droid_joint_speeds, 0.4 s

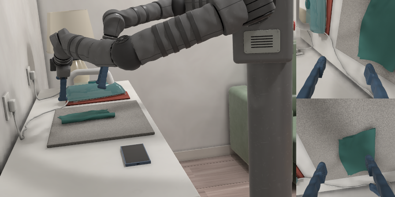R joints 89 22 -96 81 -121 81 -171, 654 -48 933, 25 16 -95, -47 88 2, 90. L joints 69 21 -63 60 96 -66 79, 773 59 943, 43 -52 -74, -36 65 -67, 90. Camera -50 1449 1251, 31 -92 -24, -95 -30 -8

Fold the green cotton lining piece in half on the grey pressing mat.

[0.04, 0.02, 0.01, 0.03, 0.02, 0.02, 0.00, 0.27, 0.00, 0.10, -0.01, 0.23, -0.03, -0.05, 0.18, 0.27]
